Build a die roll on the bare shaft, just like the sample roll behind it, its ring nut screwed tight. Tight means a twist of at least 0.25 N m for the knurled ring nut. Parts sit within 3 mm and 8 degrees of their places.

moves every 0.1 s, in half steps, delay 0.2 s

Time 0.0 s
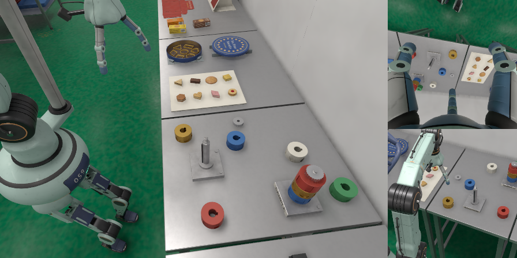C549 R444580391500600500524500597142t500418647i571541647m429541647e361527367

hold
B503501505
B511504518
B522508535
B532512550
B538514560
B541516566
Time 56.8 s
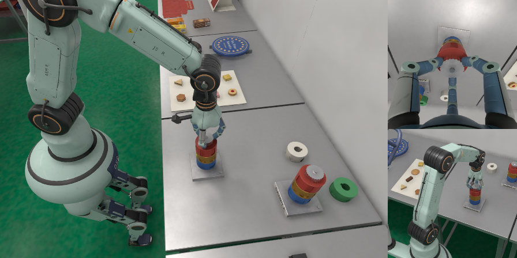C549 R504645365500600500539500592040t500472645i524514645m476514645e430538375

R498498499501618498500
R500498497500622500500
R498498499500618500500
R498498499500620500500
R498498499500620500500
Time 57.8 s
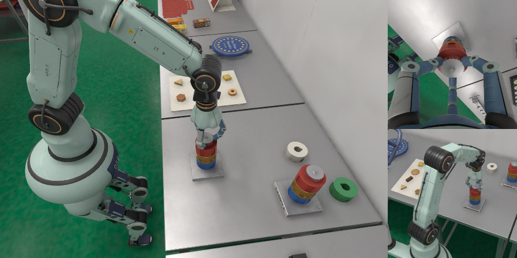C549 R504645365500600500549500413040t500472645i524513645m476515645e430538375

R498496499500620500500i463481475m534478476
R497496500500618500500
R497496500500620500500
R497496500500620500500t500523489i470484482m529482482
R499496502500618500500t500509497i487493495m512493495
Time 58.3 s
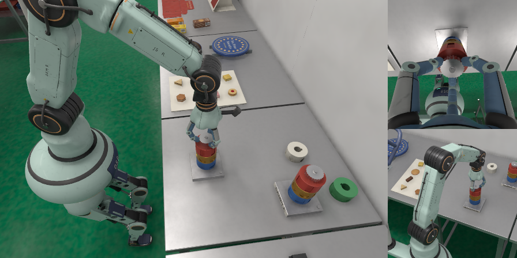C549 R504645365500600500443500418040t500472645i524514645m476514645e430538375

R499496502500614500500t500499500i501500500m500501500
R499498502500574500500t500497500i502501500m498501500
R500498500500528500500t500496500i503503500m496502500
Rt500494500i505504500m494503500
Rt500494501i506505501m494503501
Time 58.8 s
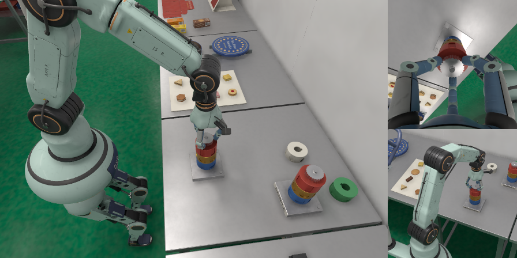C549 R504645365500600500400500492046t500468646i527514646m474516646e430538375

R500500500500494500500t500497501i504503501m496502501
R500500500500458500500
R500500500500416500500
R500502500500396500500
R500502500500392500500
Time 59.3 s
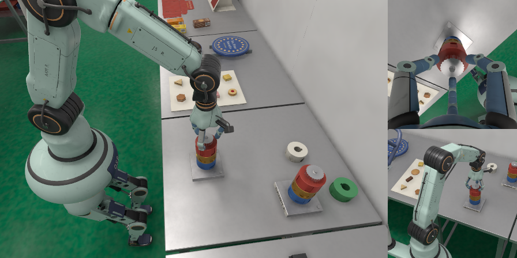C549 R504645365500600500404500471058t500463647i532519647m468519647e430538375

R500500500500390500500
R500500500500392500500
R500500500500392500500
R500500500500390500500
R500498500500390500500
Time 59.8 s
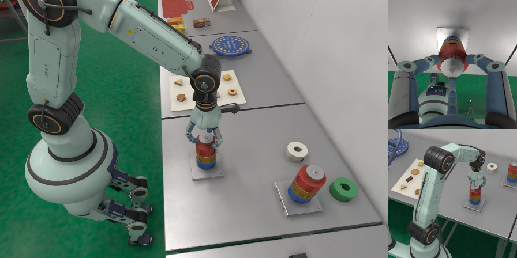C549 R504645365500600500475500403058t500463647i532519647m468519647e430538375

R499498502500388500500
R500500500500392500500
R500502500500392500500
R500500500500388500500
R500500500500390500500
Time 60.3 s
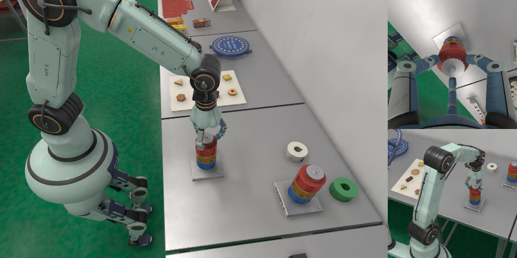C549 R504645365500600500570500429058t500463647i532519647m468519647e430538375

R500500500500390500500
R501500498500392500500
R501500498500390500500
R500500500500392500500
R499500502500392500500
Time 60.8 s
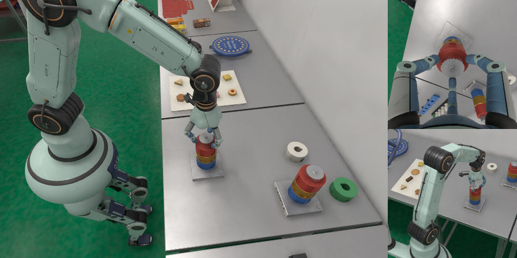C549 R504645365500600500597500524058t500463647i532519647m468519647e430538375

R498500499500392500500
R500500500500392500500
R500500500498392499500t500505500i496497500m504497500
R500500500498392499500t500503499i496497499m503498499
R500500500500396500500t500513496i483490494m516490494
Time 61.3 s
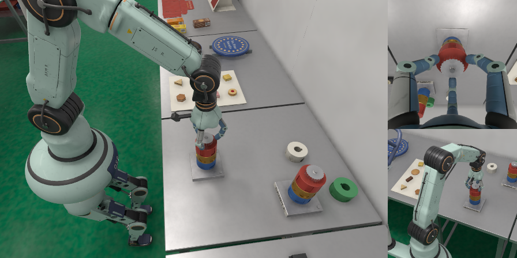C549 R504645365500600501530499595058t500463647i532519647m468519647e430538375

R501500498500436500500t500505500i495497500m504498500
R501500498500486500500i498499501m498501501
R500500500500546500500t500507498i489493496m512494496
R500502500500592500500t500520491i473484485m528484485
R500500500500612500500t500529484i463479474m538478474
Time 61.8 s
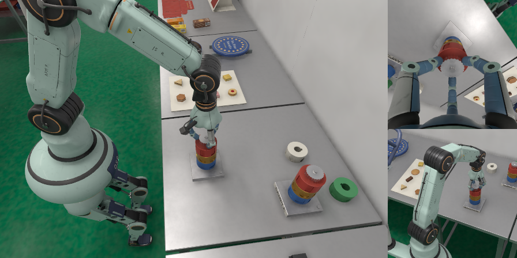C549 R504645364500600500478500597045t500470646i526515646m473516646e430538375

R500500500500616500500m536479476
R500500500500618500500t500527486i464481475
R500498500500616500500
R500498500500616500500i463481475m535478476
R500498500500616500500
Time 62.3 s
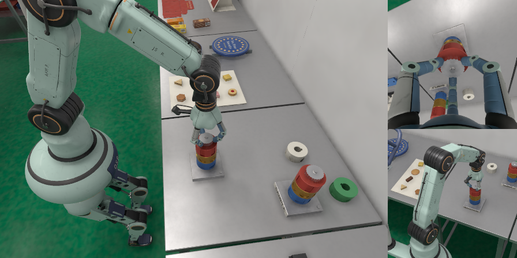C549 R504645365500600500574500567040t500473645i525513645m476515645e430538375

R500498500500620500500
R500498500502616501500
R500498500502616501500
R498498499500618500500
R498498499500618500500
